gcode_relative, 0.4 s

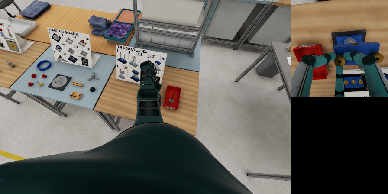R 545 57 957, -1 -1 -100, 61 79 -1, 22, tips 0 -18 151, 16 10 152, -18 10 152. Base. Camera 96 15 1720, 48 11 -87, 21 -98 0

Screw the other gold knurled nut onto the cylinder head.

G91 G1 X0.7 Y-0.1 Z0.5 A0.0 B0.0 C0.0 S31.9
M100 (thumb) 0.0 -6.7 0.3
M100 (index) 6.4 4.4 -0.2
M100 (middle) -6.2 4.3 -0.4
